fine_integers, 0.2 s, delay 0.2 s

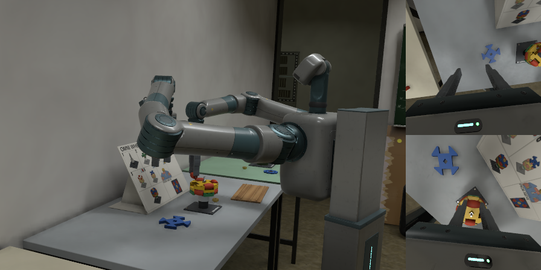R 511 161 165, 0 0 -100, 91 -42 0, 39. L 400 445 263, 0 0 -100, 34 -94 0, 75. Base. Camera -627 1360 540, 67 -73 -13, -73 -68 4
51066,16120,16511,-26482,-16871,67,3902,40014,44466,26280,30903,5498,-1,7458,0,0,0

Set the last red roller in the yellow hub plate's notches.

51052,16237,14959,-26370,-17023,-28,2926,40039,44409,26294,30906,5495,-1,7458,-18,8,-4
